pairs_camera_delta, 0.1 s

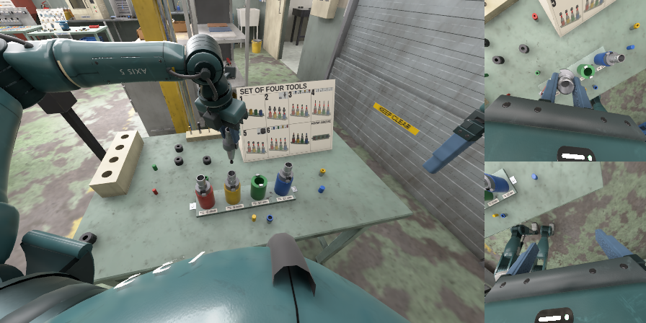R 393 4 298, 0 70 72, 100 -4 4, 110. L -33 -71 471, 15 49 86, 84 39 -37, 27. Base. Head 12 46. Camera 1316, 0 -70 -72

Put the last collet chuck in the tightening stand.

R: position x=+0 y=+0 z=-1 rotation rx=+0.1 ry=+0.0 rz=+0.0 | L: position x=+49 y=+9 z=-16 rotation rx=+0.1 ry=+5.6 rz=+5.4 grip=-9 | head pan=-0.1 tilt=-0.1
